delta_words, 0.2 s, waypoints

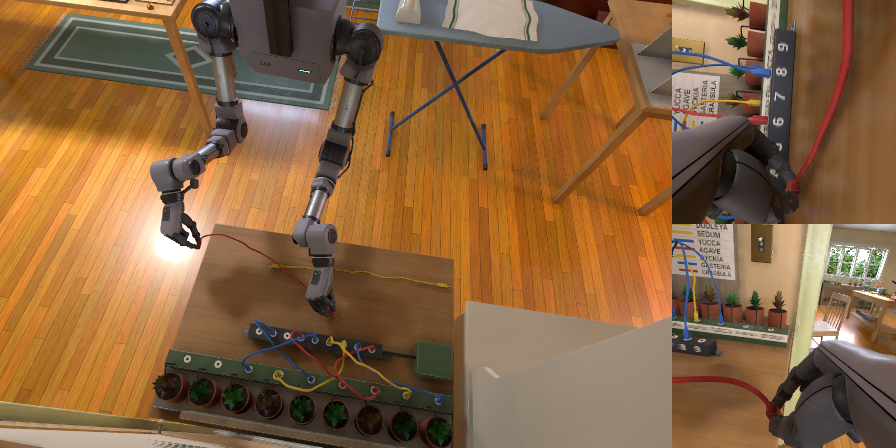R -383 1072 519, 46 84 -28, -32 -14 -94, 0, tips 15 37 124, 21 57 125, 5 45 63, -12 43 56, -28 40 51. L 21 1140 337, 50 67 -55, 61 17 77, 0, tips 14 -37 124, 21 -58 125, 5 -44 66, -12 -41 58, -27 -38 53. Base. Camera 1158, 3 87 48, 100 -3 0

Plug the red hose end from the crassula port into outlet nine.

R right 0 open 1t506523490i499479491m500500500r500500500l500500500 L right 0 open 1t502495499i499504499m500500499r500500500l500500500 B500500500
